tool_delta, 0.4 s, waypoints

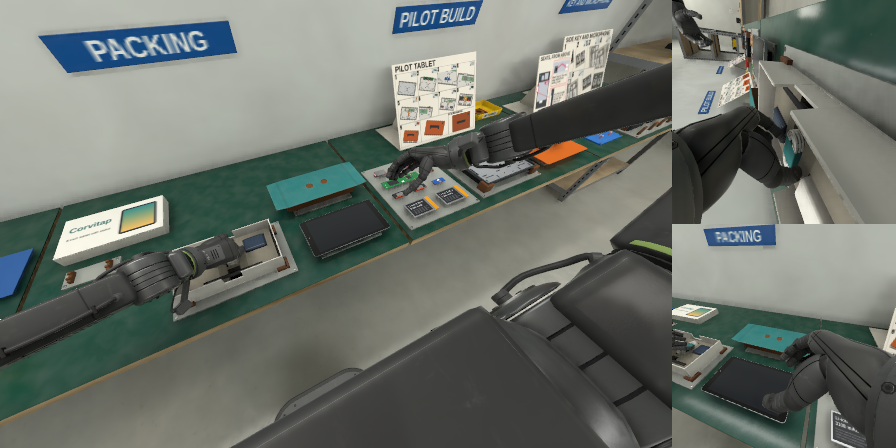R 144 335 399, -58 77 -28, -42 0 91, 50, tips 13 8 105, 18 71 106, 3 71 105, -10 71 102, -23 73 92. L -273 490 311, -28 75 60, -90 1 -44, 24, tips 12 -14 103, 13 -64 105, 6 -38 52, -9 -36 47, -18 -35 43. Base. Camera 526, 0 77 64, 100 0 0

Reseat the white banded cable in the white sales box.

R500500500500500500499t500500500i500499500m500500500r500500500l500500500 L498499498500500500502t502501500i501498501m500500500r500500500l500500500 B500500500
